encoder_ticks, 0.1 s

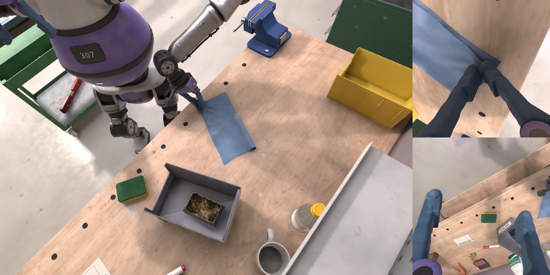R joints 127 5 -83 80 125 -104 82, 375 31 421, 0 0 -100, 0 100 0, 100. L joints 98 72 -125 131 -127 84 42, 360 397 31, 18 39 -90, -38 -82 -43, 2. Torso joints 283. Camera 896 475 783, -46 -7 -89, 6 99 -11
3488,2109,1101,2960,3473,860,2977,100,3167,2863,620,3544,606,3008,2531,2,283

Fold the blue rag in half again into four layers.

3488,2109,1103,2958,3473,858,2976,100,3118,2822,642,3566,530,3095,2599,4,282
